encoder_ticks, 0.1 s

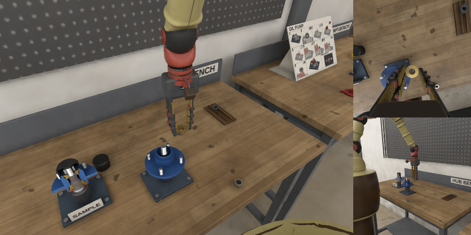R joints 1 19 36 94 -1 29 0, 564 -8 168, 1 -1 -100, 0 -100 1, 38. Torso joints 409. Base. Camera 86 150 595, 75 -23 -62, -31 -95 -2
2056,2265,2461,3122,2039,2382,2046,38,409,0,0,2048

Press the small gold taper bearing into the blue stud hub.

2017,2211,2461,3169,2044,2396,2080,27,409,0,0,2048
